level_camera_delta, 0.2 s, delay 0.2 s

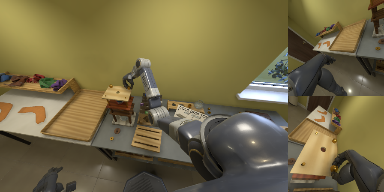R -111 474 552, 0 100 0, -87 0 49, 16, tips 14 32 124, 24 63 125, 6 63 125, -9 41 62, -21 39 57. L -383 606 28, -9 99 10, 67 13 -73, 96, tips 15 12 123, 21 -106 124, 4 -106 125, -13 -107 122, -28 -104 102. Base. Head -26 46. Camera 860, 0 72 70, 100 0 0

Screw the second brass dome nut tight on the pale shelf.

R500500500500589500485t505528488i497485495m500488494r500500496l500500497 L499500500 B500500500 E500500
